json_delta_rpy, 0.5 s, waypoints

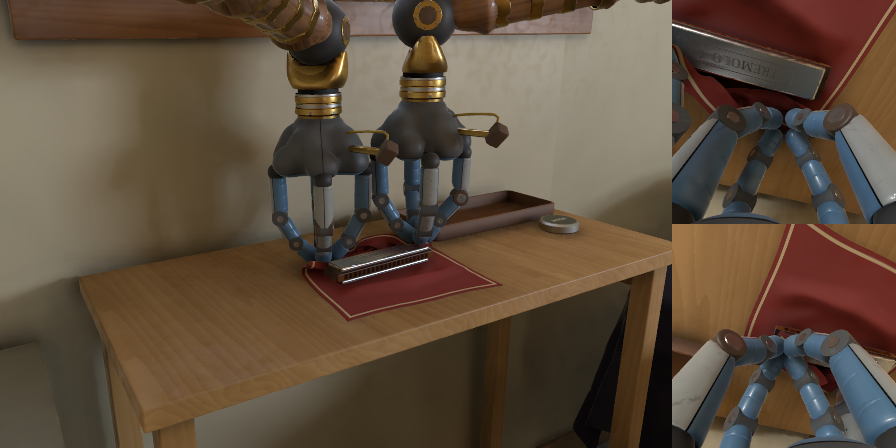R 462 211 804, 0 0 -100, 10 99 0, 3, tips 0 -12 177, 12 0 176, 0 11 177, -11 0 176. L 465 346 788, 0 -1 -100, -100 10 0, 12, tips 0 16 179, 16 0 179, 0 -15 179, -16 0 179. Base. Camera -301 459 1059, 94 -16 -29, -17 -98 -1

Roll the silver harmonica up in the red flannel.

{"right": {"position": {"x": -0.7, "y": -0.3, "z": 0.5}, "thumb": {"thumb_x": 0.0, "thumb_y": 0.2, "thumb_z": 0.7}, "index": {"index_x": 0.9, "index_y": 0.3, "index_z": 0.4}, "middle": {"middle_x": 0.0, "middle_y": -1.0, "middle_z": 0.3}, "ring": {"ring_x": 0.2, "ring_y": 0.4, "ring_z": 0.7}}, "left": {"position": {"x": 32.3, "y": 12.5, "z": -10.4}, "rotation": {"roll": 0.1, "pitch": -0.2, "yaw": 0.0}, "thumb": {"thumb_x": 0.0, "thumb_y": -0.5, "thumb_z": 0.3}, "index": {"index_x": 0.4, "index_y": 0.0, "index_z": 0.2}, "middle": {"middle_x": 0.0, "middle_y": 0.3, "middle_z": 0.3}, "ring": {"ring_x": -0.4, "ring_y": 0.0, "ring_z": 0.2}}, "base": {"forward": 0.0, "left": -0.3, "turn_left": 0.0}}
